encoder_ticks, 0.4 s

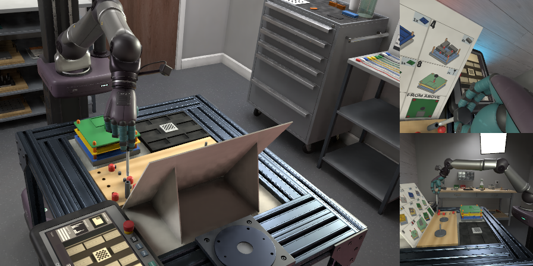R joints -8 53 -35 40 17 56 17, 788 -87 1044, 0 0 -100, 88 -47 0, 21, tips 16 28 124, 24 63 125, 6 65 125, -10 43 56, -22 42 51. Torso joints 615. Base. Camera 1597 -443 1643, -69 49 -53, 53 84 9
1959,2655,1646,2502,2245,2688,2244,21,16,28,124,24,63,125,6,65,125,-10,43,56,-22,42,51,615,0,0,2048

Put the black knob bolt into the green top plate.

1938,2621,1639,2561,2250,2666,2221,6,17,47,119,22,55,123,6,54,121,-11,43,56,-21,42,51,615,0,0,2048
